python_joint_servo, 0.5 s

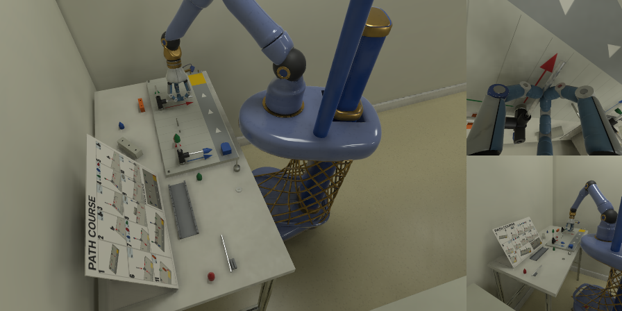R joints 26 43 5 100 13 46 -143, 494 -115 45, -5 26 -96, -36 90 26, 1, tips 0 -12 131, 6 5 132, -4 5 132. Torso joints 563. Base. Camera 207 883 868, 4 -64 -77, -100 -4 -1
arm.servo_j([0.454, 0.755, 0.090, 1.741, 0.234, 0.807, -2.500])
arm.gripper.move(0.001)
arm.move_thumb(0.000, -0.012, 0.131)
arm.move_index(0.006, 0.005, 0.132)
arm.move_middle(-0.004, 0.005, 0.132)
torso.move(0.563)
base.move(0.000, 0.000, 0.000)

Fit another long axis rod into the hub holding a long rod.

arm.servo_j([0.448, 0.761, 0.089, 1.726, 0.232, 0.814, -2.492])
arm.gripper.move(0.011)
arm.move_thumb(0.000, 0.005, 0.119)
arm.move_index(-0.015, -0.009, 0.110)
arm.move_middle(0.015, -0.009, 0.109)
base.move(0.000, 0.000, -0.001)
